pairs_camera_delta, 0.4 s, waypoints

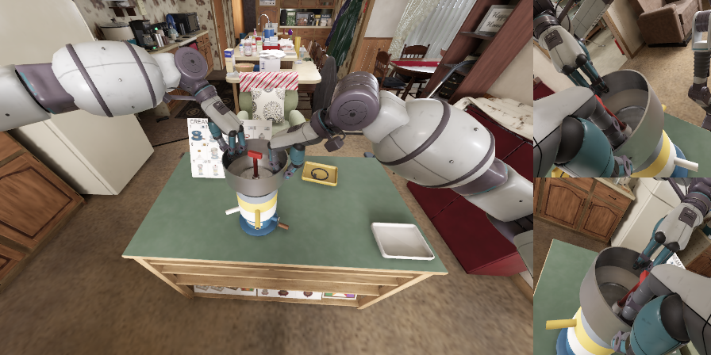R 51 -13 516, -1 71 71, -87 -36 35, 0, tips 22 50 152, 29 67 154, 6 69 154. L -119 -80 584, 0 71 71, -87 -35 35, 0, tips 22 -48 153, 31 -64 155, 5 -65 154. Base. Head 0 45. Camera 1459, 0 -71 -71

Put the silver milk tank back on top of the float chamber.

R: position x=+1 y=+6 z=+5 rotation rx=+0.0 ry=+0.2 rz=+0.1 thumb thumb_x=+4 thumb_y=+31 thumb_z=-15 index index_x=-1 index_y=-24 index_z=-11 middle middle_x=+0 middle_y=-13 middle_z=-7 | L: position x=+0 y=+5 z=+5 rotation rx=+0.1 ry=-0.1 rz=+0.1 thumb thumb_x=+4 thumb_y=-34 thumb_z=-16 index index_x=-2 index_y=+25 index_z=-12 middle middle_x=+1 middle_y=+12 middle_z=-6 | base forward=+0 left=+0 turn_left=+0.0
